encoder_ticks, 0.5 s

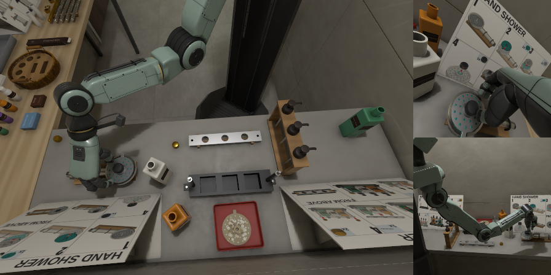R joints 14 33 74 22 -76 -38, 758 -79 876, 1 -1 -100, 91 41 1, 34, tips 11 33 147, 31 86 150, 8 86 150, -13 49 80. Torso joints 655. Base. Camera 676 273 1468, -30 -25 -92, -57 82 -3
2209,2418,2886,2303,1184,1615,34,11,33,147,31,86,150,8,86,150,-13,49,80,655,0,0,2048

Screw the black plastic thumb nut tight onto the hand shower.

2204,2394,2921,2299,1167,1626,44,20,24,149,31,86,150,8,87,150,-13,49,80,654,0,0,2048
